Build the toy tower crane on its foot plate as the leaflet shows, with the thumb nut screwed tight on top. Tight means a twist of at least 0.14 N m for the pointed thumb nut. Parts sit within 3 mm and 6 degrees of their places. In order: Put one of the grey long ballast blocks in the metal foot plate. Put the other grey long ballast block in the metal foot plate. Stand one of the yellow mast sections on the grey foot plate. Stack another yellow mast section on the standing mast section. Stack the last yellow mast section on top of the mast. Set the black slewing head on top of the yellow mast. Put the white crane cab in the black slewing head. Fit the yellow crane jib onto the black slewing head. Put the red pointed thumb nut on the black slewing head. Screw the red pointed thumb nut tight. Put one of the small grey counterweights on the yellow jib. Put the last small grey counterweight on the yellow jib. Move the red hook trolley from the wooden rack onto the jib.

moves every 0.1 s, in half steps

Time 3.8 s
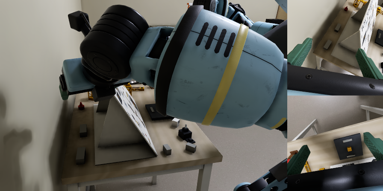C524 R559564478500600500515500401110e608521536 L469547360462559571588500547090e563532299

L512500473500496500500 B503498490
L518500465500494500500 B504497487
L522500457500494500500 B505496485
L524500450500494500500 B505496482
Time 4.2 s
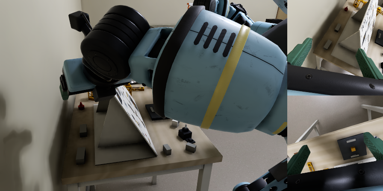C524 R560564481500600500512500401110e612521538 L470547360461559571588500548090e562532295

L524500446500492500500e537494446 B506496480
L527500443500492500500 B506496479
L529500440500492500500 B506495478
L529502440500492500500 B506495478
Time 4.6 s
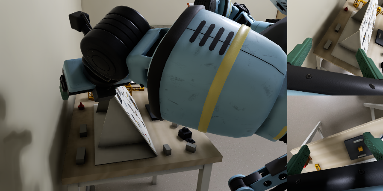C524 R562564488500600500506500400110e618521541 L470547360461559571588500548090e560532290

L526500445500492500500 B507495479
L523500448500492500500 B506496481
L520500453499494498500 B505497483
L519500460499496498500 B504497486
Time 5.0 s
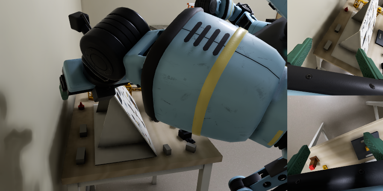C524 R565564495500600500500500400110e623521544 L469548360461559571588500548090e558533287

L515500470500496500500 B503497489
L508500480 B502498493
L505500490 B501499496
hold
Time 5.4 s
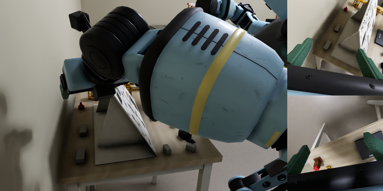C524 R566564498500600500497500400110e626521546 L469547361462559571588500547090e557533286

hold
hold
hold
L495520510
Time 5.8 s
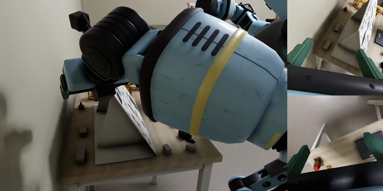C524 R566564498500600500497500400110e626520546 L469548361462559572588500547090e557533286

L490542520500500500460
L483566531
L478580537
L478586541500502500500
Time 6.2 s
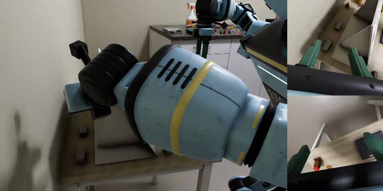C524 R566564498500600500497500400110e626520546 L466563368462559572588500547050e553538289

L476586542
L474588542500502500500
L471586541500502500500e473536538
L468584542500502500500
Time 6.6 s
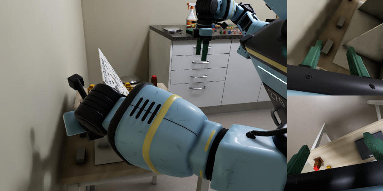C524 R566564498501600500497500400110e626520546 L460581377464559572589500545050e547547296

L463582542500502500500
L464584539500502500500
L469582533501502502500
L481570519
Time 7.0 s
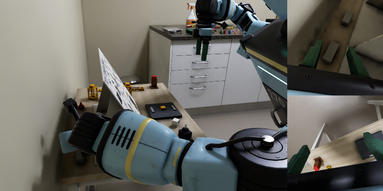C524 R566564498500600500497500400110e626520546 L453599385465559573590500543050e541558309

L494552506500500500500
L498526501
hold
L499500498
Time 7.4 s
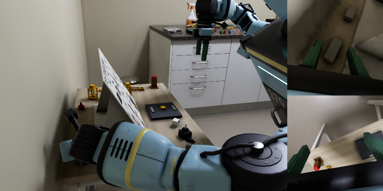C524 R566564498500600500497500400110e626521546 L452604385465559573590500543050e541562312

hold
hold
hold
L495520510
L492538520500500500493
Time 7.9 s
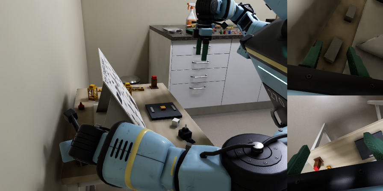C524 R566564498500600500497500400110e626521546 L452606386465559573590500543050e540563313

L492544521
L492532515
L497518509
hold
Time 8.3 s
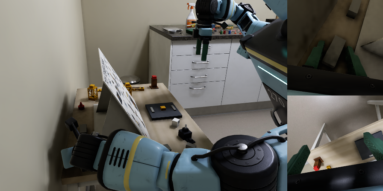C524 R566564498500600500497500400110e626521546 L451613389465559573590500543043e540567318

hold
L500502500500500500460
L500502500500500500460
L500500500500500500460
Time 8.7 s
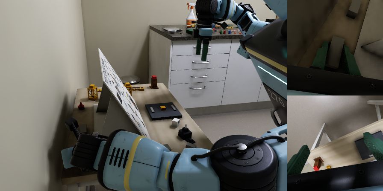C524 R566564498500600500497500400110e626521546 L451613389465559573590500543024e540567318

L500500500500500500472
hold
hold
L500474500
L499446498
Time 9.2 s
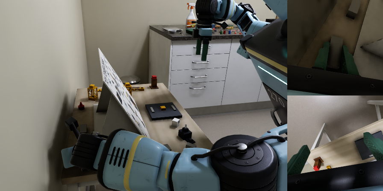C524 R566564498501600500497500400110e626521546 L451611389465559573590500543024e539566318

L504416492
L509402489
L510390484e506432467
L511392484
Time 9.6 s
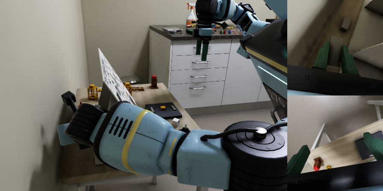C524 R566564498500600500497500400110e626521546 L452591387465559573590500543024e540554311

L513392483
L513394483
L514392485
L518392490
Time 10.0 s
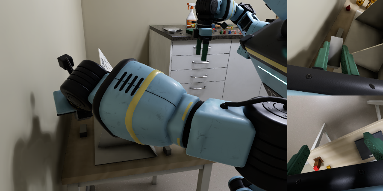C524 R566564498500600500497500400110e626521546 L455568383465559573590500543024e542542307

L524396503
L530402522e514438498
L540416546e508442506
L547434567
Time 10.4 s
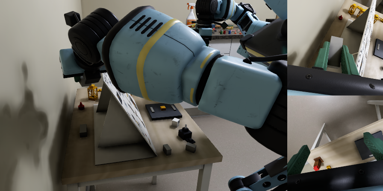C524 R566564498500600500497500400110e626520546 L462547388465559573590500543024e544530306

L551460584
L553480592
L552498594500504500500
L552508594501506502500
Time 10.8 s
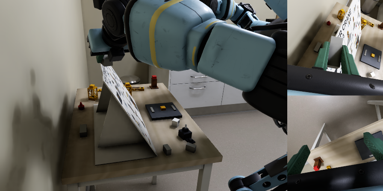C524 R566564498501600500497500400110e626520546 L473541407466559573591500542024e544523311

L552522594500508500500
L553532592500508500500e492486539
L551544584500508500500
L549556579500508500500
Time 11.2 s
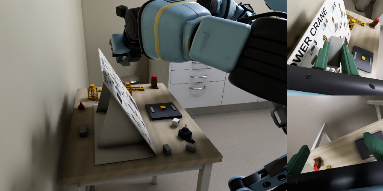C524 R566564498501600500497500400110e626520546 L485548426470559575593500537024e542521319

L545568572500508500500
L541576567500508500500
L541582562500508500500
L538584559500506500500
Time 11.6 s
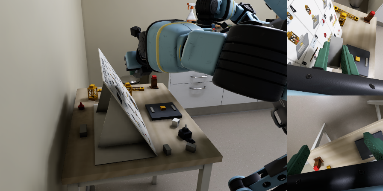C524 R566564498501600500497500400110e626520546 L494564441475559577595500531024e539524328

L540586558500508500500e491510549
L538586557501508502500e491512556
L537584555501506502500
L537586555500506500500
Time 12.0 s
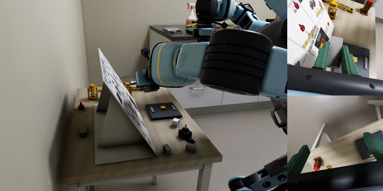C524 R566564498500600500497500400110e626520546 L503583453479559578597501526024e537527340

L536588551500508500500
Re500500500 L532588546500508500500e492554551
L520578529500506500500e491564530
L508560510e493556511
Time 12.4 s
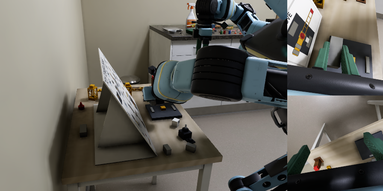C524 R566564498501600500497500400110e626520546 L509601463483559579598500521024e535537351

L501532502e496534501
hold
L500500500
hold
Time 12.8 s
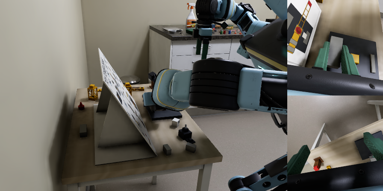C524 R566564498500600500497500400110e626520546 L510605463483559579598501520024e535542351

hold
L500502500
L500504500500502500500
L500508500
L500508500
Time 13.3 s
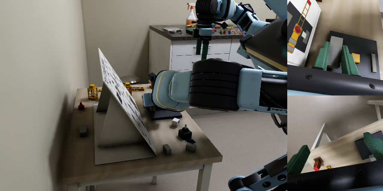C524 R566564498500600500497500400110e626520546 L510606463484559579598500520024e535542351

L500510500
L498510501
L500510500
L500510500
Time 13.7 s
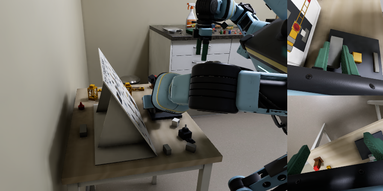C524 R566564498500600500497500400110e626520546 L510608463484559579598500520024e535544351

L499510498
L499510498
hold
hold
L500502500500500500512
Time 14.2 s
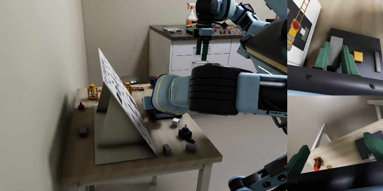C524 R566564498500600500497500400110e626520546 L509609463484558580598500520024e535545351

L499500498e499508496
Le499508496
L500494500
L503474501e499494492
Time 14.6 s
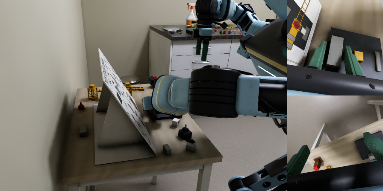C524 R566564498500600500497500400110e626520546 L509609463484559579598500520036e535546351

L503452497497500499531e499482485
L508444472489500497500e501456472
L517444444480500496500e505436456
Re502498499 L529460421477502495500e507438443
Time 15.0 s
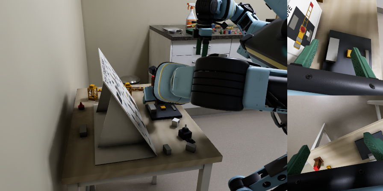C524 R566564498501600500497500400110e626520546 L511598457485565575598500520067e535537344

L534480405475502494500e510448436
L536492398475502494500e514456428
L536490398475502495500e519454431
L538490397475502494500e522458434
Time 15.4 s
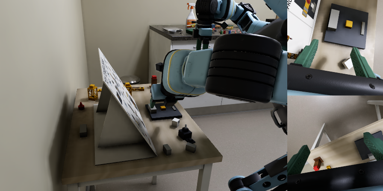C524 R566564498500600500497500400110e626520546 L518595436488577562598501519067e538526330

L535488396475502494500e525464435
L535488396475502494500e527468436
L537490395475502494500e532468437
L537488395475502494500
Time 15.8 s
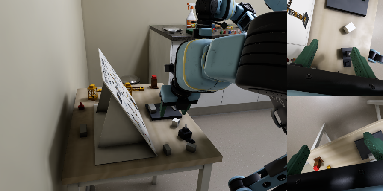C524 R566564498500600500497500400110e626520546 L526592414491588548598500518067e544519316

L538486397475502494500
L536484398473502494500e532496437
L536484398473502496500e533504434
L536484398475502495500e535512434
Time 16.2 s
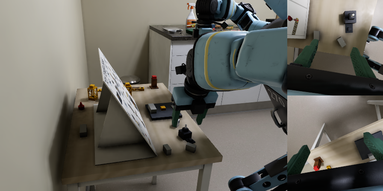C524 R566564498500600500497500400110e626520546 L533588392495595531599500516067e551517301

L538482397475502494500e537520433
L538482397475502494500e537524439
L538480397473502494500e537530439
L536480398473502496500e541522446
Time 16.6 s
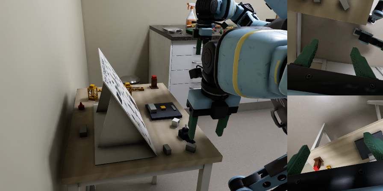C524 R566564498500600500497500400110e626520546 L541584370498599513599500515067e560522287

L535482400475502495500e543524450
L529484421482500497500e539520458
L521490443491500497500
L511494469495500497500
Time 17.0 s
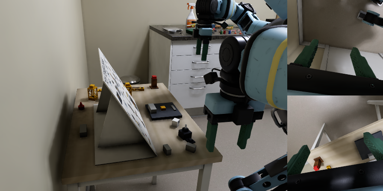C524 R566564498500600500497500400110e626520546 L547581353500600501599500514067e569526277

hold
hold
hold
hold
hold
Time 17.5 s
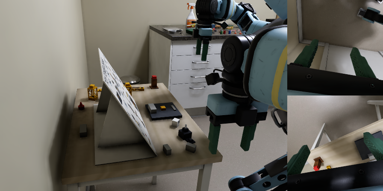C524 R566564498500600500497500400110e626520546 L547580351500600500599500514067e569526277

R500502500497504499500
R501504497496508499500
R501506497493512498500e508502499
R501508497491518497500
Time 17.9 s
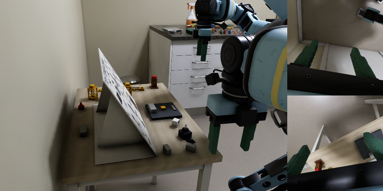C524 R567565498502600496490496401110e627521546 L547580351500600500599500514067e569526277

R503508495488522496500e512498498
R501510496486526496500e516496497 L500500500
R501512496485530494500e518498498
R501512496483532493500e516502499
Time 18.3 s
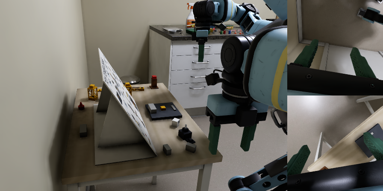C524 R567567497503599485470487406110e630521545 L547580351500600500599500514067e569526277

R501512496481536494500
R501512496479542492500
R499512496478544490500e523508499
R495512497475546489500e525512500
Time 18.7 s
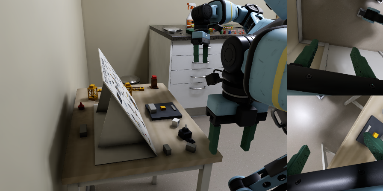C524 R567570496502595468441476423110e635521545 L547580351500600500599500514067e569526277

R495514497475548489500e527512499
R493512498473550490500e528512497
R492512501473550488500e529516499
R491512503472550486500e529518499
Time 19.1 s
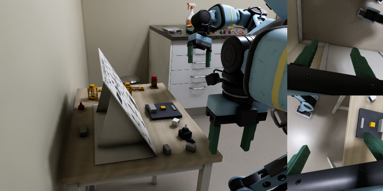C524 R565572495496588452418470451110e641525545 L547580351500600500599500514067e569526277

R489512506470550487500e528518497
R487512506470548487500e528520497
R486510509472548486500e527522498
R486510509472546484500e525522498
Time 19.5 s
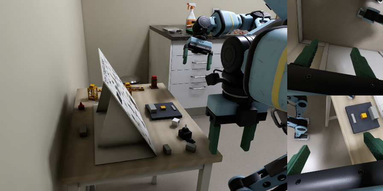C524 R562575497483575436403474496110e647529544 L547580351500600500599500514067e569526277

R487512511472542486500e527522498
R489512510474538485500e520522498
R489510510475536487500e518520496
R489510512477532489500e518518496
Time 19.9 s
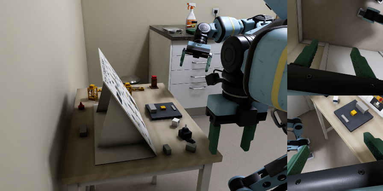C524 R559577499471564429405487527110e652534544 L547580351500600500599500514067e569526277

R491510511480526490500e514518498
R492510509482522491500e512516498
R494508506485518492500e510514499
R496506506489514493500e510510499
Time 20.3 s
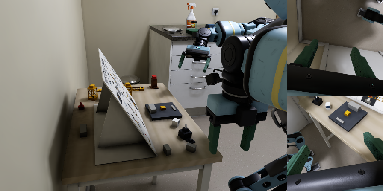C524 R558579501464557426410498543110e654537543 L547580351500600500599500514067e569526277

R497504503492510496500
hold
hold
R500500500
B500499501
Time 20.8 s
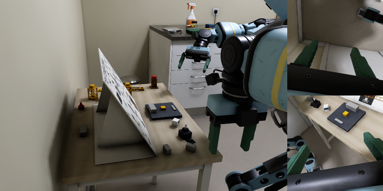C524 R558580501462556426411500546110e655538543 L547580351500600500599500514067e569526277

B500496503
B500492506
B500488509
B500484512
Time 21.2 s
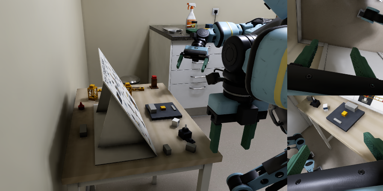C524 R556580503464556425410500544110e653538546 L549580353500600500599500516067e571526279

B500480515
B501477518
B501475520
B501473521
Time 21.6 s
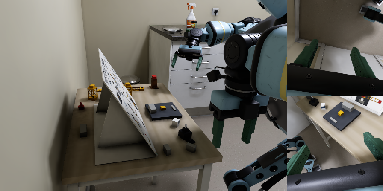C524 R550580509468556424408500539110e645538556 L551580358500600500598500522067e578526285

B501470523
B501467525
B501465527
B501464528
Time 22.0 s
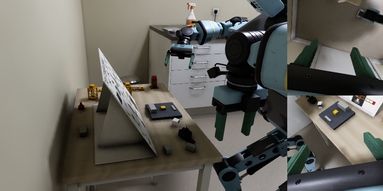C524 R542580516474556421405500531110e634538570 L555580366500600500596500529067e587526295

B501462529
B501462529
B501461530
B501461530
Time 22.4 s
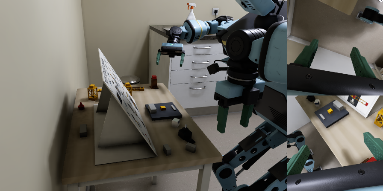C524 R532580523481556419403500523110e619538585 L559580375500600500593500538067e596526307

B501462530
B501462530
B501462529
B501464527
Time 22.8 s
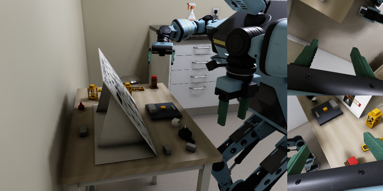C524 R522580530488556418401500514110e602538599 L561580385500600500589500546067e605526320

B501466526
B501468525
B501470523
B501472522
